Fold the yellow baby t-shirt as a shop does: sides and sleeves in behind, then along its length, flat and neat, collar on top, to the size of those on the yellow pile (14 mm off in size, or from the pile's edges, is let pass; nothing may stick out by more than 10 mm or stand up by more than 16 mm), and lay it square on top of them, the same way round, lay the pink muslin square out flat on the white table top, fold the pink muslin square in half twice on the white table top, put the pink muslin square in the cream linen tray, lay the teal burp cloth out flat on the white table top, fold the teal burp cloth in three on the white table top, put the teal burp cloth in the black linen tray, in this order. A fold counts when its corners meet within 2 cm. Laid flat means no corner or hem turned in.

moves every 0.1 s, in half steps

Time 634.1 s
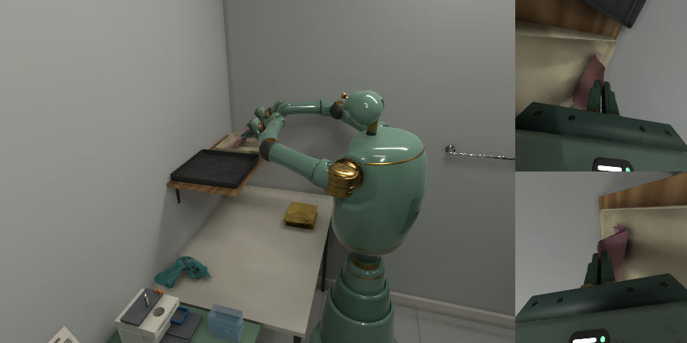C526 R483636675418550528552586501003e600612653 L477641646422547542448414501004e509622550

hold
R501500498
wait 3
R506504499499500497500 L506502499498502496500
R511508498498502496500 L509506497496502495500e501492498
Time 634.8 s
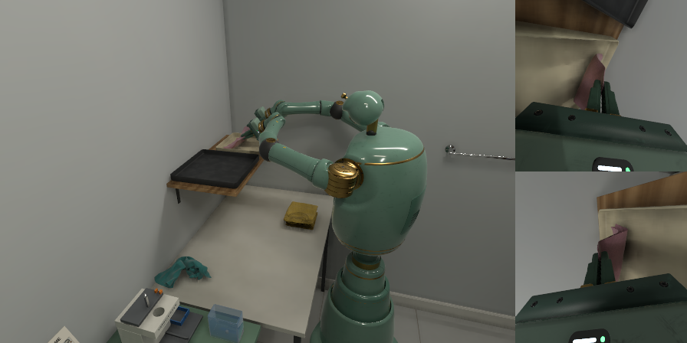C526 R484637674418551528553585500003e601612653 L477641646424549542447415502004e509622550

R514512497495504492500 L510508495494502494500
R515514495495504492500 L512508496495502492500
R516520494494502491500 L512514496494504491500
R515516495494502491500 L514512497494504491500
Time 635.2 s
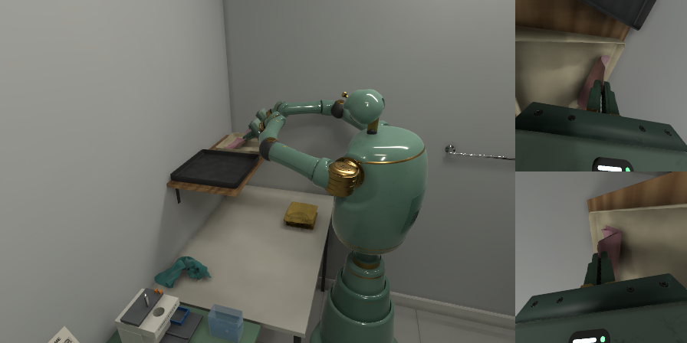C526 R486640674422555528557582496003e602611653 L479643645427554542443418506004e509621550

R516516494494504491500 L514512497494504491500
R518516495494504491500 L515512495494504491500
R518514495493504493500 L512510496494504494500
R515514495493504493500 L511510498494504494500
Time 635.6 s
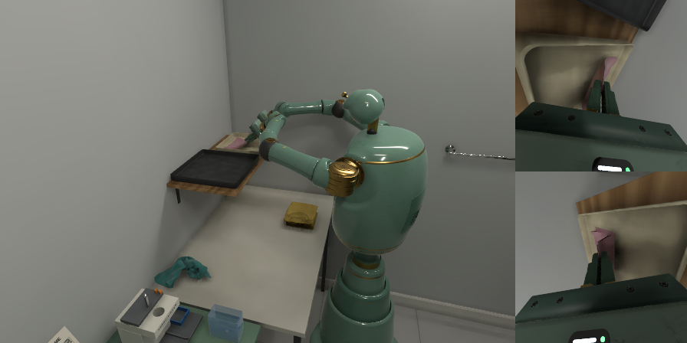C526 R490644673426562527561578490003e603610654 L482646644431560541439422512004e509622550

R515516495494504491500 L511512498494504491500
R515516495494504491500 L512512496494504491500
R517514496495504492500 L512510496494504494500
R517514496494504494500 L512510496494504494500
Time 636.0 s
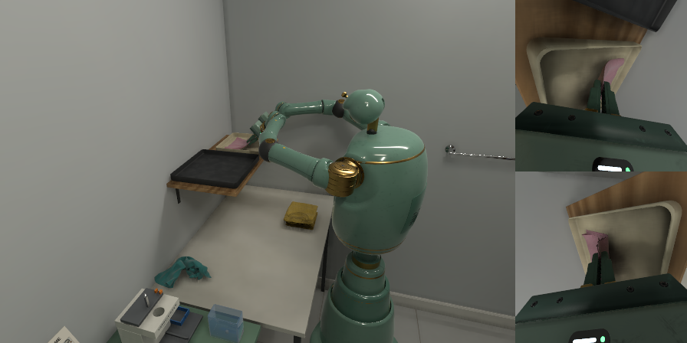C526 R493647672431567526565574485003e604610655 L485649644436565540435426517004e509622549

R515514495494504494500 L512510496494504494500
R515514495495504492500 L511510498494502494500
R512514496495502492500 L509510497494502494500
R512512496494502494500 L512510496494502494500
